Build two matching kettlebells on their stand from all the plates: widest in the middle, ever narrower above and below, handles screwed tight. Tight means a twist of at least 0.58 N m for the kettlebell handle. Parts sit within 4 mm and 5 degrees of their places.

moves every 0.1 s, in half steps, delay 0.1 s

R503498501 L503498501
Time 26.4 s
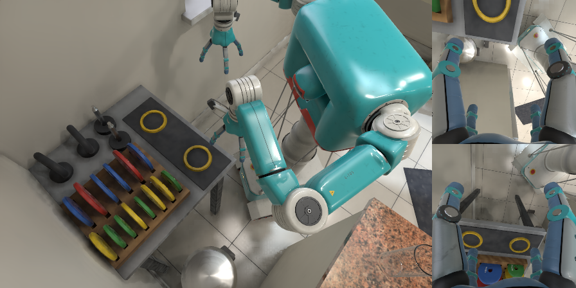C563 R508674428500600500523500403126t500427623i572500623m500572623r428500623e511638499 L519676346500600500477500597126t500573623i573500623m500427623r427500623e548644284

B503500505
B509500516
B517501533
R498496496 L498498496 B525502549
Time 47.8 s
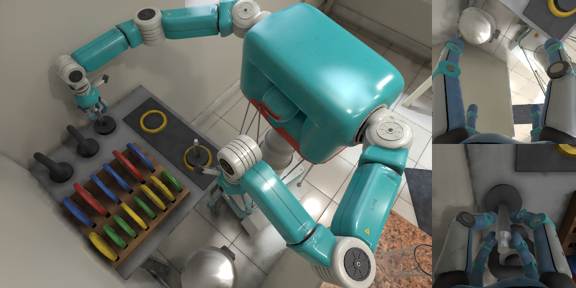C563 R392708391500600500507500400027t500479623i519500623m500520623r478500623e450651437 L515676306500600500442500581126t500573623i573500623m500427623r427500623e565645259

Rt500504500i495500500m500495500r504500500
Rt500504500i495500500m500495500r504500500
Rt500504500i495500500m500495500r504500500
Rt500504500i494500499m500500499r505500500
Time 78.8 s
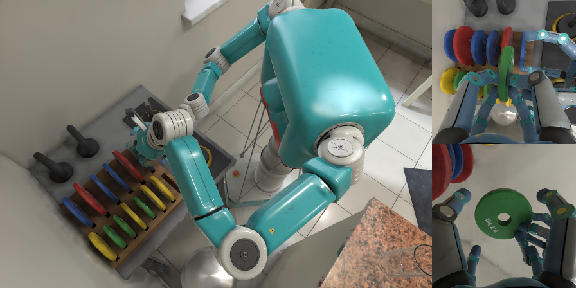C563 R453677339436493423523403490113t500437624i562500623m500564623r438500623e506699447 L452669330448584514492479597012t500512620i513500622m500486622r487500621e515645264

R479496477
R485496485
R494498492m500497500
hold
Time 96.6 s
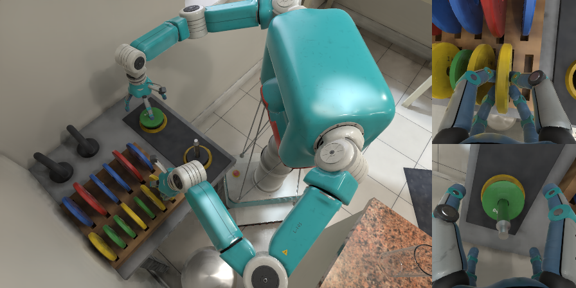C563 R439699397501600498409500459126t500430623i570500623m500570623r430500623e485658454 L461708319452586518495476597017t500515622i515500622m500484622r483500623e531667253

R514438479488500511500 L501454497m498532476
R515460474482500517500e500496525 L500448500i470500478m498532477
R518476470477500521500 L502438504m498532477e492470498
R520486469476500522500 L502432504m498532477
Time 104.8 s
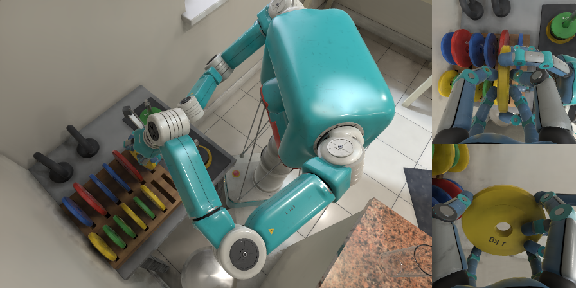C563 R450676333438493422472409531103t500441624i558500623m500558623r441500623e508700439 L452666331451585518495476597026t500519623i519500622m500480623r480500623e515646264

Li499500500
hold
L504496500i500500501
L508490498t500501501i501500501m500499500
L512482496i502500501r500500501
L515472494
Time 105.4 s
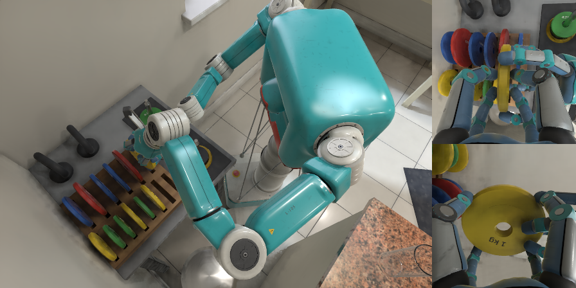C563 R450675333438492422472409532103t500441624i558500623m500558623r441500623e508700439 L452666331451585518495476597027t500520622i520500622m500480623r479500623e515645264

L519466492t500501500m500499500
L520462491
L522460490t500503500i503500500m500497500r497500500
L527458490
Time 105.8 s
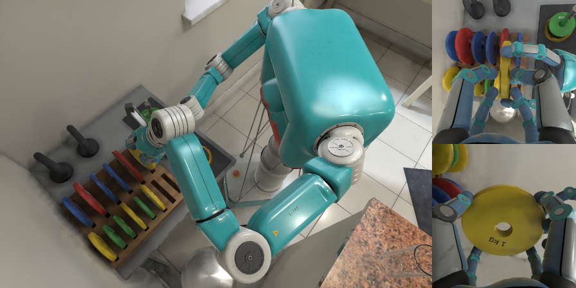C563 R450675333438492422472409532103t500441624i558500623m500558623r441500623e508700439 L455660329451585518495476597029t500522623i521500623m500479623r478500624e516642262

L528456492
R505494504502500499500 L522462495
R503494510505500497500 L516474496
R500494518510500493500 L508486498
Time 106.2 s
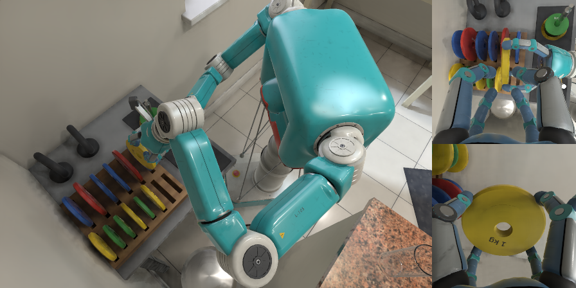C563 R450675334438493422471409531103t500441624i558500623m500558623r441500623e508699440 L460652327451585518495476597034t500524623i524500623m500476623r476500624e518638261

R497494524514502488500
R495494532519502485500e455448542
R496496539522500481500i458499495r545499493
R495496541524500481500i458499495m500457493r545499493
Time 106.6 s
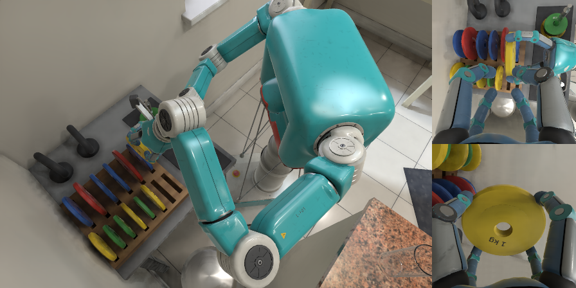C563 R449676339437507422464409522103t500441624i558500623m500558623r441500623e501692447 L461650327451585518495476597035t500524623i524500623m500476623r475500624e518637260

R497498540524500481500i458499495r545499493
R494494540524502481500i458498495r545499493 L504496500
R494494540524502481500i458498495r545498493
R495494541524500481500i458498495r545498493
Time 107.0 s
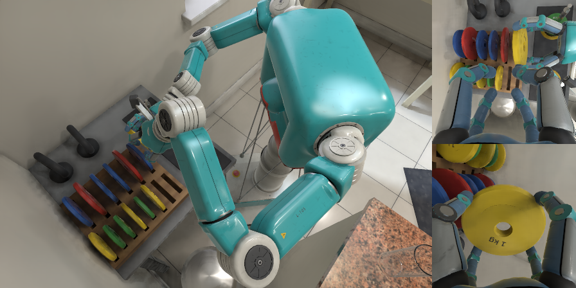C563 R447678347440530426450414506103t500441624i558500624m500558623r441500623e493680455 L461650327451585518495476597035t500524623i524500623m500476623r475500624e518637260

R495498541524500481500i458498495r545498493
R494498540524502481500i458498495r545498493
R494498540524502481500i458498495r545498493
R497496540524500481500i458498495r545498493
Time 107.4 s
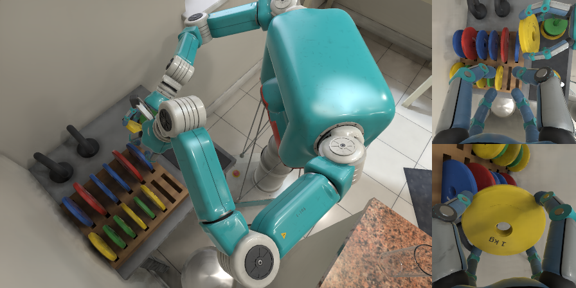C563 R446679356446552434437423491103t500441624i558500624m500558623r441500623e488669460 L461650327451585518495476597035t500524623i524500623m500476623r475500624e518637260

R497496540524500481500i458498495r545498493e488450511 L503498501
R495496541524502481500i458498494r545498493 L502504504
R494498544525502480500i458498494r545498493 L498514508502500499500
R497500545525500480500i458498494r545498493 L491530514504502500500
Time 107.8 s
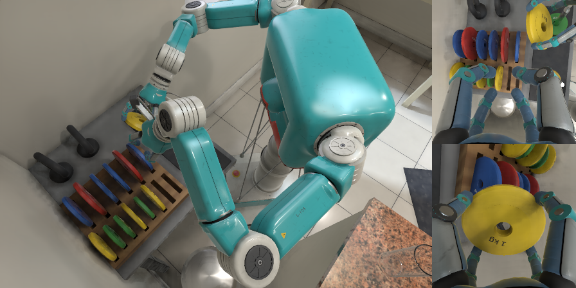C563 R444681365455571446427436478103t500441624i558500624m500558623r441500623e486659462 L461651327451585518495476597035t500524623i524500623m500476623r475500624e518637260

R497500545524500481500i458498494r545498493 L484544517507504501500
R496498543524502481500i458498495r545498493 L484554520507504501500
R496498543524502481500i458498495r545498493 L483558523507504501500
R496500543524500481500i458497494r545498493 L482560526507504501500
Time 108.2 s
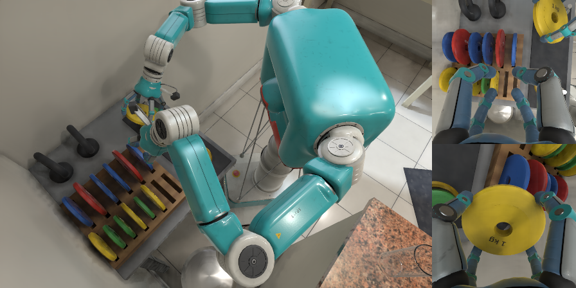C563 R443683375467586461418453468103t500441624i558500624m500558623r441500623e485653462 L457661331451584523497472596035t500524623i524500623m500476623r475500624e517643261

R494502544524500481500i458497494r545497493 L483558523507504501500
R496502543524502481500i458497494r545497493 L482558521509504500500
R498500542525502480500i458497494r545497493 L481560519509504500500
R497500540525500480500i459497494r545497493 L482560521507504501500
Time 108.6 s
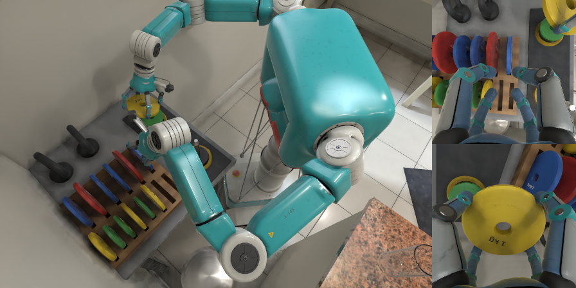C563 R441685385480595477412473462103t500441624i558500624m500558623r441500623e484649460 L452674336453583529499466594035t500524623i524500623m500476623r475500624e516652263

R497500540524502481500i458497494r545497493 L484556520505502502500
R497500538520502482500i458497494r545497493 L484554520504502500500
R499500532518500483500i458497494r545497493 L484552520
R499504523512500489500i459497494r545497493 L482548517
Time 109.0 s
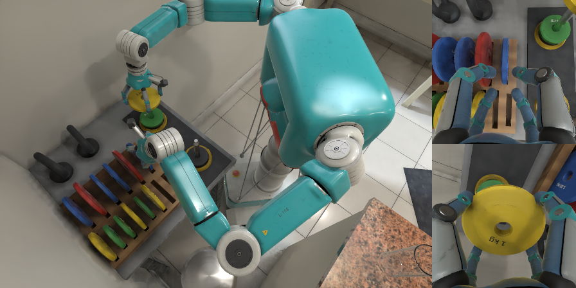C563 R440687394495600495409493459103t500441624i558500624m500558623r441500623e483646456 L448688340454582534502462593035t500524623i524500623m500476623r475500624e516661266

R500510513507500496500i459497494r545497493 L483544516
R502512508504500498500i459497494r545497493 L488532511
R503508501i459497494r545497493 L493520508
R502500499i459497494r545497493 L499508503
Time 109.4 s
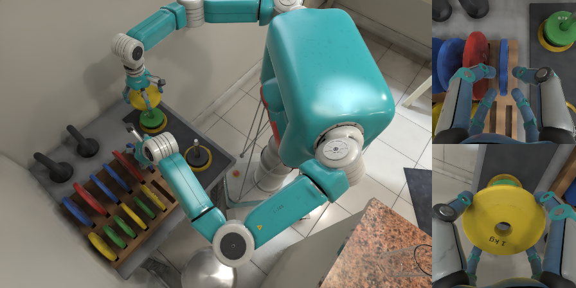C563 R440691397501600501409501459103t500441624i558500624m500558623r441500624e483646454 L444698344454582534502462593035t500524623i524500623m500476623r475500624e515666271

Ri459497494r545497493
Ri459497494r545497493
R503490501i459497494r545497493
R503492501i459497494r545497493 L503496501
R502496499i459497494r545497493 L499500503
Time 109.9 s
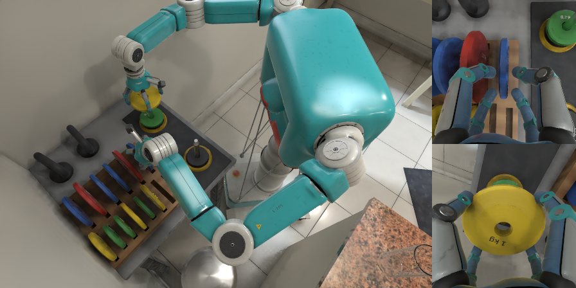C563 R440692397501600501409501459103t500441624i558500624m500558623r441500624e483647454 L443699344454582534502462592035t500524623i524500623m500476623r475500624e514666271

R500502500i459496494r545497493 L496506505
R500510500i459496494r545497493 L492510506
R503516501i459496494r545496493 L493514508
R504520500i459496494r545496493 L491516509498500501500
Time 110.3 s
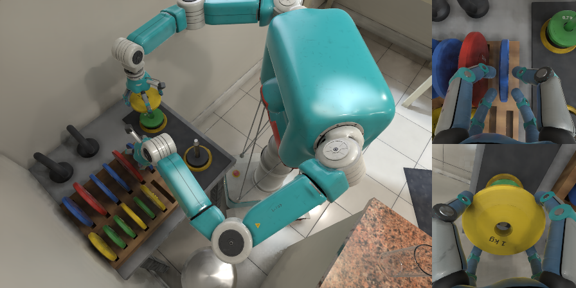C563 R439695397501600501409501459103t500441624i558500624m500558623r441500624e483648454 L442701345454582534502462592035t500524623i524500623m500476623r475500624e514667272

R503522501500500500500i459496494r545496493 L491516509
R503524501i459496494r545496493 L491516509
R502528499i459496494r545496493 L492516511
R502532499i459496494r545496493e502512499 L493514508
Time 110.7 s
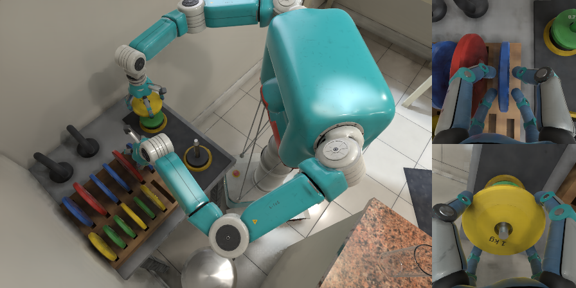C563 R439702398501600501409501459103t500441624i558500624m500558623r441500624e484652454 L439706347453582534502463593035t500524623i524500623m500476623r475500624e513669275

R503534501i459496494r545496493 L496508505
R503530501i459496494r545496493 L499504503
R502522499i459496494r545496493
R502512499i459496494r545496493
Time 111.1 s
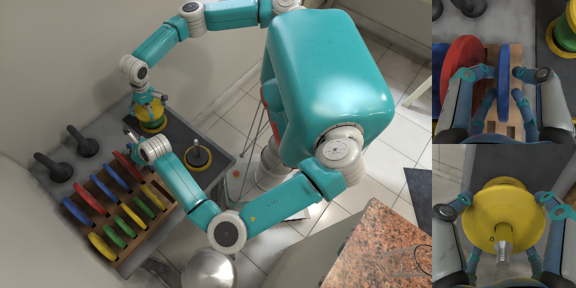C563 R439711397501600501409501459103t500441624i558500624m500558623r441500624e484656453 L438708348453582534502463593035t500524623i524500623m500476623r475500624e512670277

R503504501i459496494r545496493
Rt500530498i459496494r545496493
Ri459496494r545496493
R502490499i459496494r545496493
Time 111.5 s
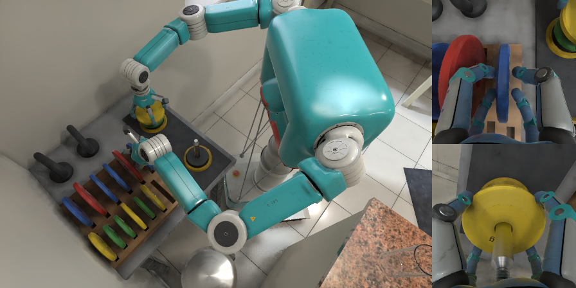C563 R439715397501600501409501459103t500441624i558500624m500558623r441500624e485658453 L438709348453582534502463593035t500524623i524500623m500476623r475500624e512670277

Ri459496494r545496493
Rt500522500i468497498m500466497r535497497 Lt500496500i496500500m500504500r505500500
Rt500508501i489499501m500488501r512499501 Lt500495500m500505500r506500500
Rt500499500i501500500m500501500r499500500 Lt500495500i496500500r506500500
Rt500498500i502500500m500502500r498500500 Lt500495500i495500500m500505500r506500499
Rt500496500i504500500m500504500r496500500 Lt500495500m500505500r506500499
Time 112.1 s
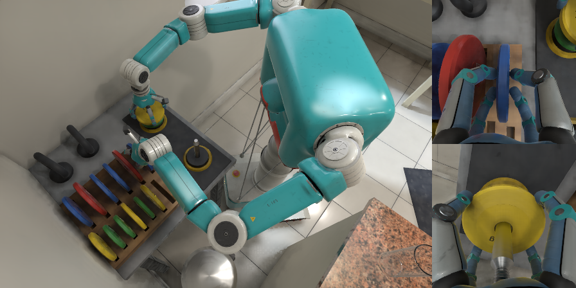C563 R439714397501600501409501459104t500440624i559500624m500558624r441500624e485658453 L438709348453582534502463593026t500520623i521500623m500480623r480500624e512670277

Rt500488499i513500500m500512500r488500500 Lt500495500i495500500m500501500r501500500
Rt500485497i519500496m500519497r481500496 Lt500495498i493500497m500508497r508500497
Rt500487497i514500496m500515496r486500496 Lt500486492i480500489m500521488r521500488
Rt500492497 Lt500478485i469500478m500532477r532500477
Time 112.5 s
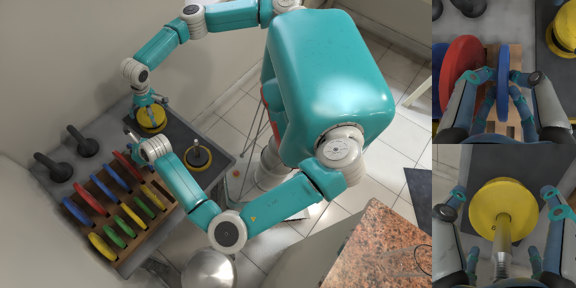C563 R439713397501600501409501459126t500429623i571500623m500570623r430500623e485657453 L438708348453582534502463593022t500516624i518500624m500481624r482500624e512670277

Rt500496498 Lt500477484i467500476m500534475r533500475
Lm500533476
hold
Rt500501500 Lt500479486i469500477
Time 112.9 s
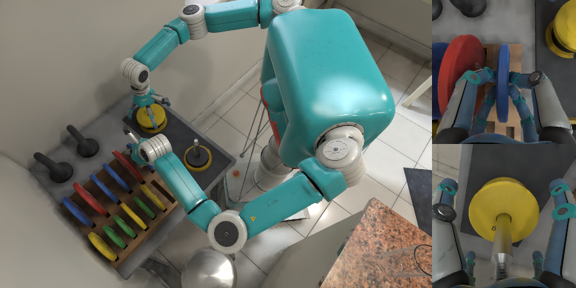C563 R439714397501600501409501459126t500421620i578500620m500578620r422500620e485658453 L438709348454582534502463593017t500514622i516500622m500484622r484500623e512670277

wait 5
L502494499
L502492499
hold
hold
R503488501 L502486499
R503476501 L502478499
R503454501 L501470502
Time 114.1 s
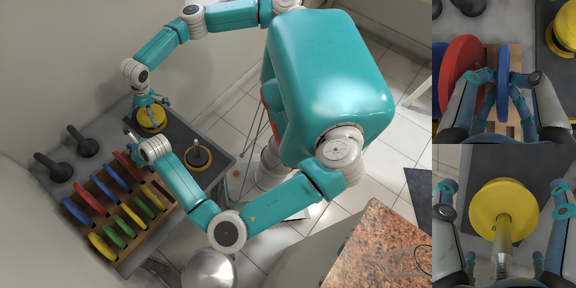C563 R439713397501600501409501459126t500422620i578500620m500578620r422500620e485657453 L438709348454582534501463593017t500514622i516500622m500484622r484500623e512670277

R503434501 L502460504501500502500
R503416501 L504458503
R505408497498500501500 L506454499
R510422488494500506500 L505456497
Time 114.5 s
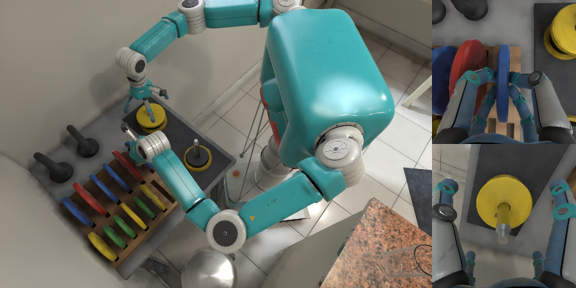C563 R439701397501600501409501459126t500422620i578500620m500578620r422500620e484651454 L438704348454582534501463593017t500514622i516500622m500484622r484500623e511668277

R514442479488500511500 L504456498
R517464473480500518500e502492529 L504448500
R518478470475502520500 L504434503
R520486469475502520500 L503430501i469499477r533499475
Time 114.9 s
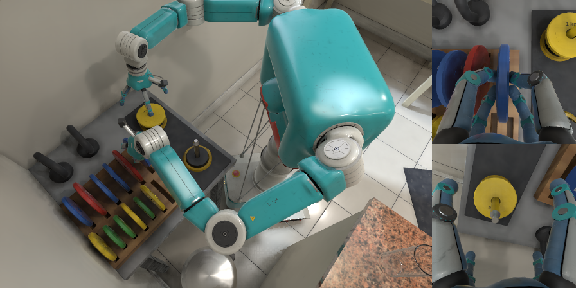C563 R441688393493599492409490460126t500422620i578500620m500578620r422500620e484646458 L438696348454582534501463593017t500514622i516500622m500484622r484500623e510664277

R520488465476500522500 L504430500
R520490465474500523500 L504430498
R520488465474500523500 L504428500i469499477m499532476r533499475
R520488465474502523500 L506430499i469499477m499532476r533499475
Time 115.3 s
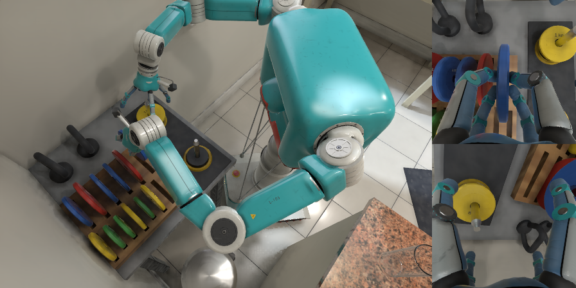C563 R444686385477594473412468464126t500422620i578500620m500578620r422500620e485650464 L438683348454582534501463593017t500514622i516500622m500484622r484500623e508657277

R520488465475502520500 L509432495i469499477m499532476r533499475
R520488465476500522500 L516436483i469499477m499532476r533499475
R520488465474500523500 L526442472i469499477m499532476r533499475
R520490462474500523500 L536456458i469498477m499532476r533499475
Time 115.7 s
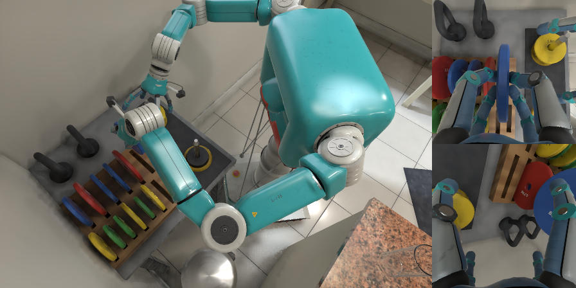C563 R447684377462582457419448473126t500422620i578500620m500578620r422500620e486656468 L439671347454582534501463593017t500514622i516500622m500484622r484500623e508650276

R520490462476500522500 L543470450i469498477m499532476r533498475
R520490465476500522500 L544480447i469498477m499532476r533498475
R518490466474500523500 L541482453i469498477m499532476r533498475
R520490465473500521500 L529484466i469498477m499532476r533498475
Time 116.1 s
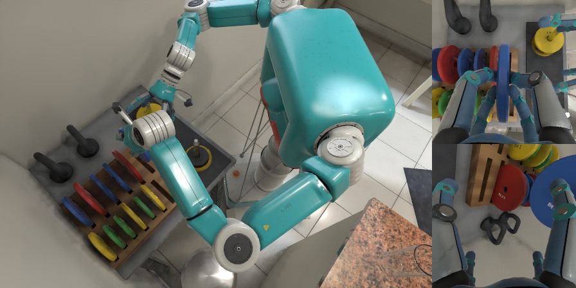C563 R451682368450565443429432485126t500422620i578500620m500578620r422500620e488663468 L447666337454582534501463593017t500514622i516500622m500484622r484500623e514648266

R520488465475502520500e512546489 L518486479i469498477m499532476r533498475
R518488466476502522500 L509488491i469498476m499532476r533498474
R517490464474500523500 L505488497i469498476m499532476r533498474
R520490465474500523500 Li469498476m499532476r533498474
